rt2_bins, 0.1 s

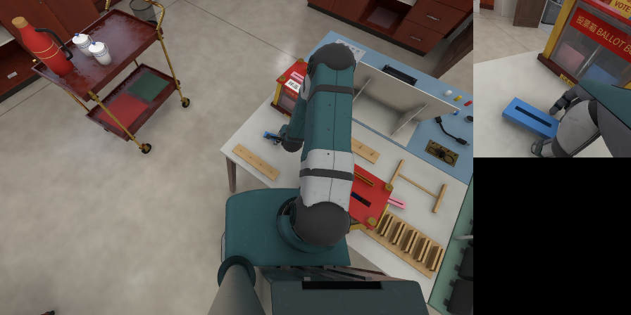R 508 -33 817, 12 23 -97, 89 -45 0, 32, tips 15 14 124, 15 79 125, 6 43 74. Base. Head 0 66. Camera 0 173 1716, 41 0 -91, 0 -100 0

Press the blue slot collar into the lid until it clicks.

0 128 128 128 128 128 128 170 128 128 128 128 128 128 128 128 128 128 128 128 128 128
